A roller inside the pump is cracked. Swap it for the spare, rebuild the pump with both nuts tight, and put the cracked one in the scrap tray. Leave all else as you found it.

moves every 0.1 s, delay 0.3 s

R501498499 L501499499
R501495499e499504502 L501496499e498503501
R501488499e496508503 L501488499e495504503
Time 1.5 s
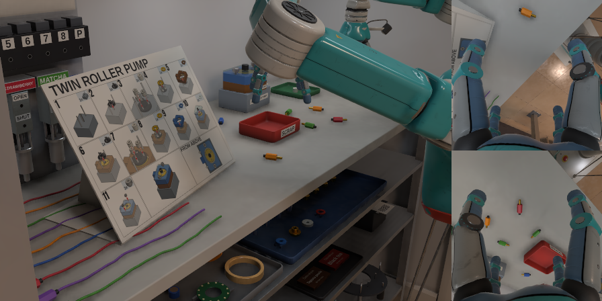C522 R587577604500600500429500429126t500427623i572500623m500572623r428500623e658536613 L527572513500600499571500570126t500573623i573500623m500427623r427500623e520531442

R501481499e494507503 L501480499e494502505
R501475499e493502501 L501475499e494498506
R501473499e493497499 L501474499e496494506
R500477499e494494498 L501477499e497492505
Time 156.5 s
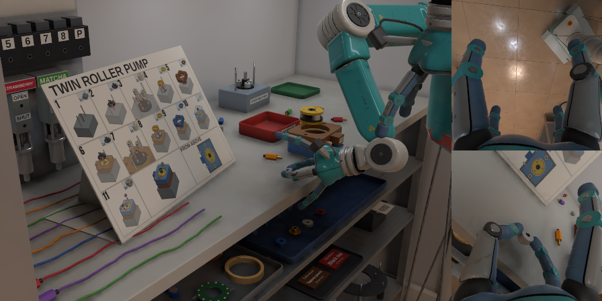C522 R533613505417531546549500587016t500484622i583500618m500514622r417500618e564542522 L567555409501600500482500598126t500573623i573500623m500427623r427500623e615529363

R500500501501500501500
hold
R501498500
hold
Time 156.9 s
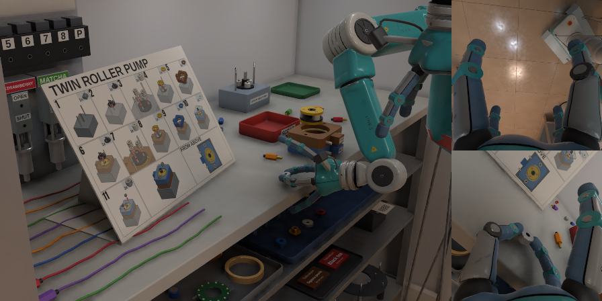C522 R532615505414521547548500588016t500484622i583500618m500514622r417500618e565546520 L567555409501600500482500598126t500573623i573500623m500427623r427500623e615529363

hold
R501500500
R501501500
R501501500
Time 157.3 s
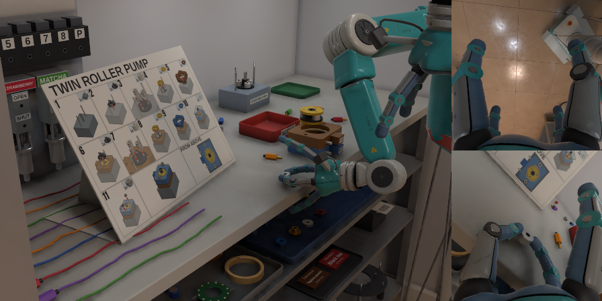C522 R532615505414521547548500588016t500484622i583500618m500514622r417500618e565546520 L567555409501600500482500598126t500573623i573500623m500427623r427500623e615529363

R501501500
hold
hold
hold
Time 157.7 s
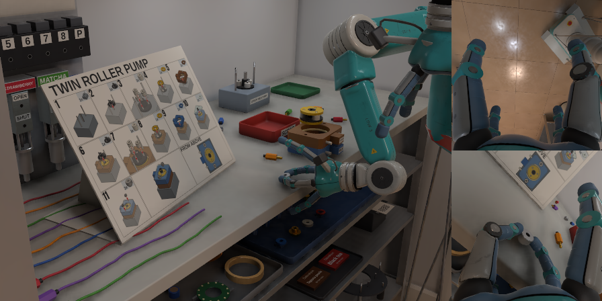C522 R532616505414521547548500588016t500484622i583500618m500514622r417500618e565547520 L567555409501600500482500598126t500573623i573500623m500427623r427500623e615529363

R501500501
R501502501
hold
hold
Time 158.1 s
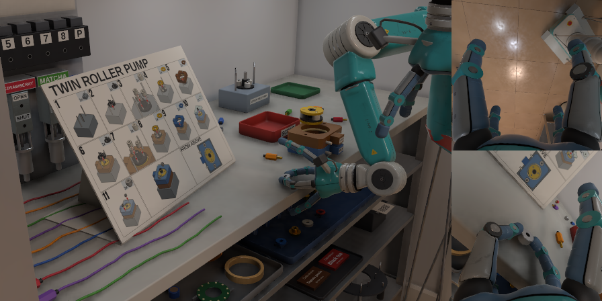C522 R532616505414521547548500588016t500484622i583500618m500514622r417500618e565547520 L567555409501600500482500598126t500573623i573500623m500427623r427500623e615529363

R500500500
hold
Rt500502499m500496499
Rt500501500m500499500
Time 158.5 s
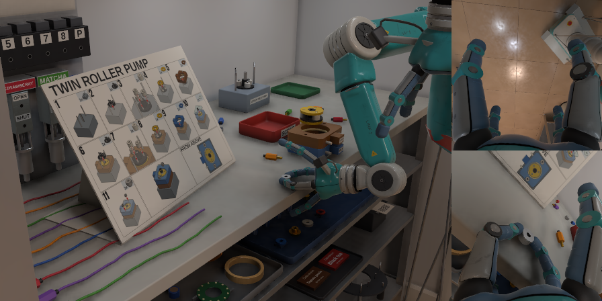C522 R532617505414521547548500588016t500485622i583500618m500514622r417500618e565547520 L567555409501600500482500598126t500573623i573500623m500427623r427500623e615529363

Rt500499500m500501500
R501498500t500498500m500502500
hold
hold
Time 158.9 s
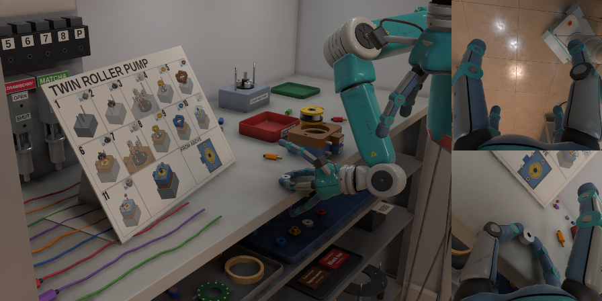C522 R532617505414521547548500588017t500484623i583500618m500515622r417500618e565548520 L567555409501600500482500598126t500573623i573500623m500427623r427500623e615529363

Rt500497500i504500498m500503500r496500498
Ri508500495m500504500r492500495
Rt500497501i510500493m500504501r490500493
Ri509500493r492500494
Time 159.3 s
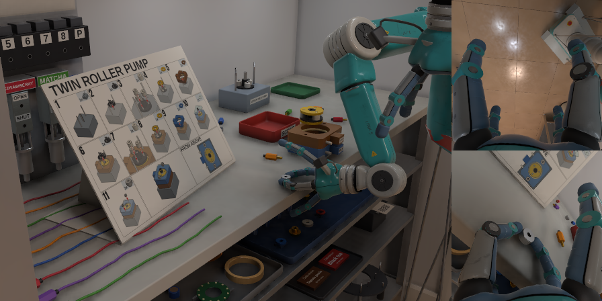C522 R532617505414521547548500588021t500482622i584500618m500517622r416500617e565547520 L567555409501600500482500598126t500573623i573500623m500427623r427500623e615529363

Rt500496501m500504501r494500495
Rt500497500i504500497m500504500
hold
Ri501500499
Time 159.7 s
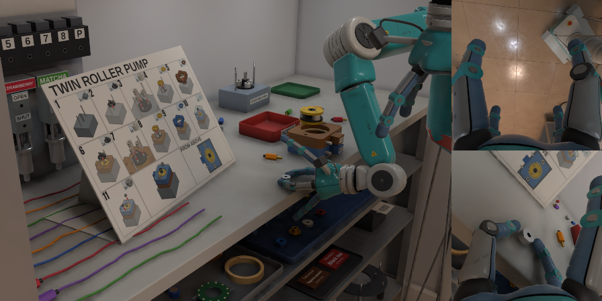C522 R532617505414521547548500588029t500478623i594500610m500521623r405500610e565547520 L567555409501600500482500598126t500573623i573500623m500427623r427500623e615529363

Rt500497500m500503500r498500498
hold
Ri502500498
Ri502500498
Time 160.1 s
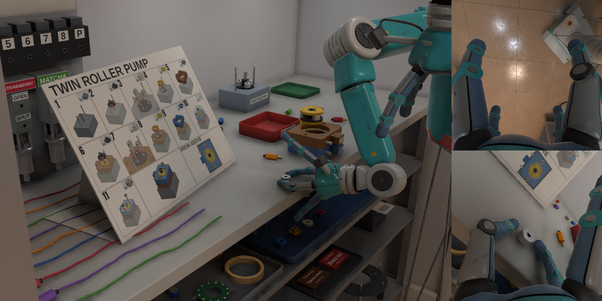C522 R532617505414521547548500588035t500476623i595500610m500524623r405500610e565547520 L567555409501600500482500598126t500573623i573500623m500427623r427500623e615529363

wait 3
Ri502500498
hold
hold
R500497500i502500498
R501495500
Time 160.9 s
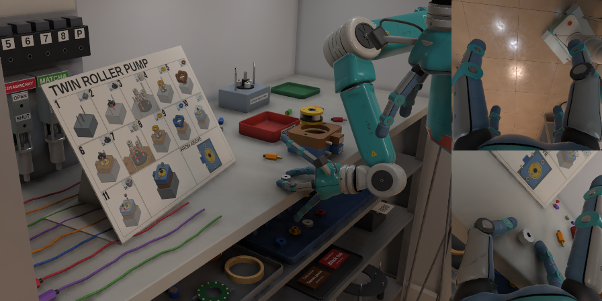C522 R532617505414521547548500588039t500474623i592500612m500526623r405500610e565547520 L567555409501600500482500598126t500573623i573500623m500427623r427500623e615529363

R502492500498500498500i502500498
R504490499497500495500i505500496
R504488498495501491500
R504486498493501487500
R504483499492500485500
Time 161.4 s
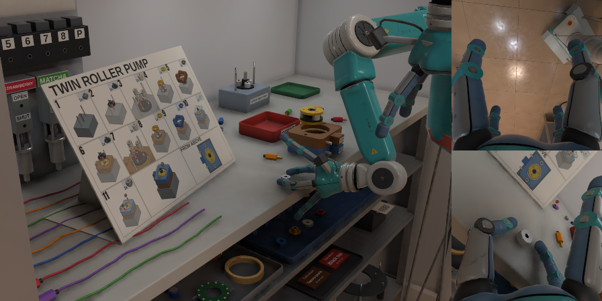C522 R533615505415524547548500588039t500474623i591500613m500526623r405500610e564544521 L567555409501600500482500598126t500573623i573500623m500427623r427500623e615529363

R503481499491500485500t500498500m500503500
R501476500491500485500
R500473501492500486500t500496500m500504500
R500472502493500486500t500496500m500504500
